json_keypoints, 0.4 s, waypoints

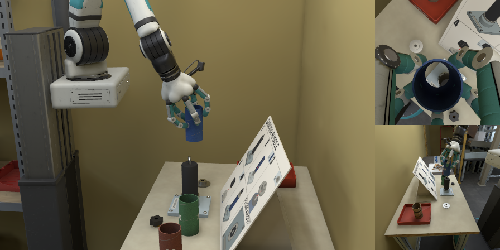R 400 -161 276, 40 27 -88, -26 -88 -39, 52, tips 0 -35 145, 33 -10 145, 18 25 144, -21 29 145, -29 -10 144. Camera 393 -1379 619, -1 96 -29, 100 0 -2
{"arm": {"points": [352.8, -193.0, 381.7, 409.5, -129.0, 290.2, 390.9, -192.3, 262.4], "thumb": [0.0, -35.0, 145.1], "index": [33.0, -10.4, 145.3], "middle": [18.3, 25.4, 144.1], "ring": [-20.7, 28.5, 145.3], "little": [-29.5, -9.5, 144.2]}}

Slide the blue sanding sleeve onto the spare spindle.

{"arm": {"points": [335.8, -229.8, 348.8, 396.0, -182.9, 252.0, 373.5, -230.5, 231.5], "thumb": [0.0, -25.4, 141.9], "index": [17.9, -8.1, 140.2], "middle": [11.7, 15.1, 139.3], "ring": [-11.8, 15.8, 139.9], "little": [-17.7, -7.2, 139.3]}}
